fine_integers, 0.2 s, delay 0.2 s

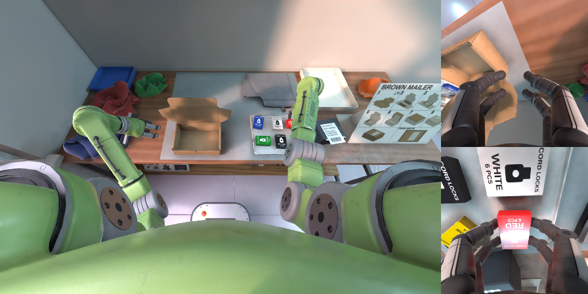R 576 -403 32, -1 -17 -98, 100 -5 0, 46, tips 18 -31 146, 18 32 146, -18 31 146, -18 -31 146. L 466 306 149, 45 -25 -86, 42 90 -4, 29, tips 18 23 147, 18 -23 147, -18 -23 147, -18 22 147. Base. Head 0 64. Camera 96 0 724, 44 0 -90, 0 -100 0
57570,-40328,3162,21881,20721,-1892,4633,1838,-3077,14588,1842,3156,14592,-1842,3108,14622,-1842,-3120,14617,46563,30601,14927,5548,25527,-2073,2923,1820,2259,14688,1842,-2265,14680,-1842,-2273,14688,-1842,2228,14715,0,0,0,11,11164

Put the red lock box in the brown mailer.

56322,-37174,9295,20027,22428,-1567,3143,1838,-2054,14345,1842,1621,14252,-1842,1507,14238,-1842,-1549,14258,46543,30621,14927,5548,25524,-2073,2942,1820,2268,14686,1842,-2198,14671,-1842,-2217,14680,-1842,2238,14710,14,-14,0,6,11163
